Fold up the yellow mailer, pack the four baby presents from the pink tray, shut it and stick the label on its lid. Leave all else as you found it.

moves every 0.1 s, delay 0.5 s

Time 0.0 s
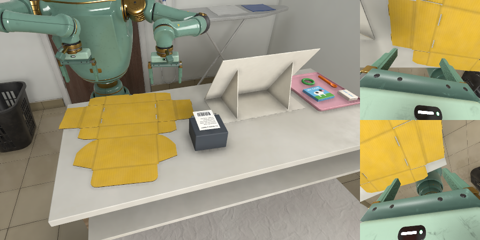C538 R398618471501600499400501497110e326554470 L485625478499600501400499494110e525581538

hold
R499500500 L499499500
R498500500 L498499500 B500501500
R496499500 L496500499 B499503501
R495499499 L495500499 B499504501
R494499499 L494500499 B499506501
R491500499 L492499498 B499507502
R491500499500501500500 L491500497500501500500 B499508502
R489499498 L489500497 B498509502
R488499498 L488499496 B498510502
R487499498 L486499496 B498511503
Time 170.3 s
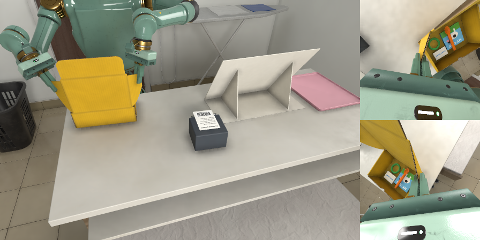C538 R386611440556574463439508421002e329616508 L459611453482597483414493551002e510561522

R506499504500515502500 L494499502500485498500
R506499503500514501500 L494499501500485498500
R506499503500513501500 L494499501500486499500
R505499503500513501500 L495499501500487499500
R505500503500512501500 L495499500500488499500
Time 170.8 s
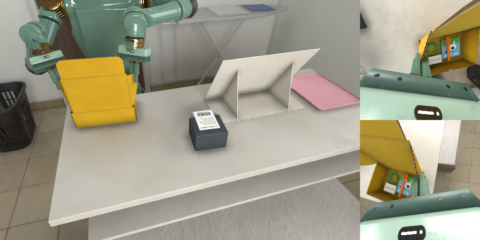C538 R390611443539575447416505445002e334618509 L455610454491597479402495520002e507557520

R505499502500511501500 L495499499500488499500
R504499501500511501500 L495499500500489499500
R504499502500510501500 L496499500500490499500
R504499502500510501500 L496499500500490499500
R504499501500510501500 L496499500500490499500
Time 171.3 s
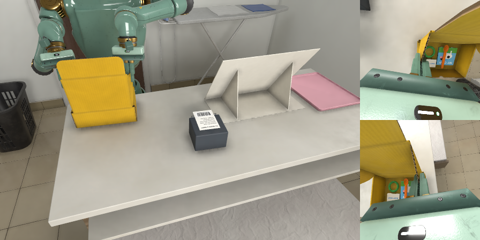C538 R393611445522576438405503470002e341619508 L452610455499598478400498493002e502553518

R503499501500506501500 L497500500499493499500
hold
R500499501500500500500
hold
hold
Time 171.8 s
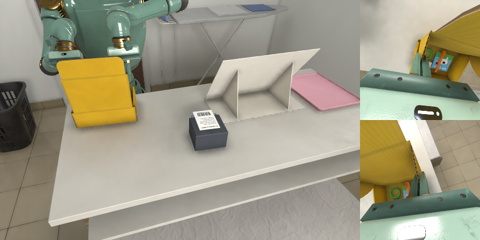C538 R396611445507576436400501490002e351619509 L449610454506598480404500472002e496550516

R500501503497500500500 L500500503497500499500
R499502506494500499500 L499501506493500499500
R498502509491500498500 L498502509491500498500
R498503510490500498500 L498503509490500498500
R498505509489501498500 L499505509489500498500
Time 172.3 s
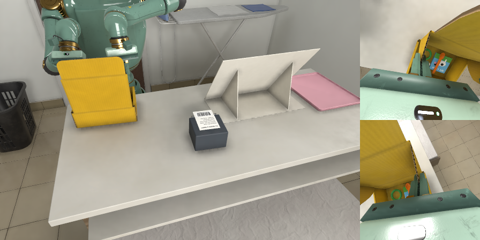C538 R396611445505576435400501493002e351619509 L449610454507598479405500468002e496550516

R498506509488501498500 L498506509488499498500
R497507510487500498500 L498507510487499497500
R497508510486500498500 L498508510486500497500
R498509510484500497500 L499509510485500497500
R498510510484501497500e473502511 L499510511484500497500
